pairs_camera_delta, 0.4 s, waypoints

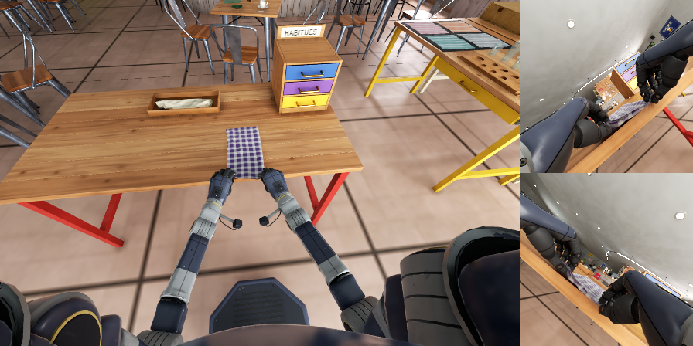R 11 18 785, -33 -19 92, -28 -92 -29, 0, tips 15 41 125, 22 54 126, 3 52 126, -13 46 121, -28 49 109. L -112 28 777, 18 -23 96, -16 95 26, 0, tips 16 -55 122, 21 -68 125, 4 -68 125, -12 -64 121, -28 -65 110. Base. Head -6 54. Camera 661, 0 -58 -81

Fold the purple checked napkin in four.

R: position x=+0 y=-7 z=-10 rotation rx=-0.2 ry=+0.1 rz=+0.0 thumb thumb_x=+1 thumb_y=+15 thumb_z=-5 index index_x=-1 index_y=-9 index_z=-3 middle middle_x=+1 middle_y=-5 middle_z=-2 ring ring_x=+0 ring_y=+0 ring_z=+0 little little_x=+0 little_y=+0 little_z=+0 | L: position x=+2 y=-5 z=-11 rotation rx=-0.3 ry=-0.1 rz=+0.1 thumb thumb_x=+0 thumb_y=-6 thumb_z=-2 index index_x=+0 index_y=+5 index_z=-1 middle middle_x=+0 middle_y=+3 middle_z=-1 ring ring_x=+0 ring_y=+0 ring_z=+0 little little_x=+0 little_y=+0 little_z=+0 | base forward=+0 left=+0 turn_left=+0.0 | head pan=+0.6 tilt=+0.0
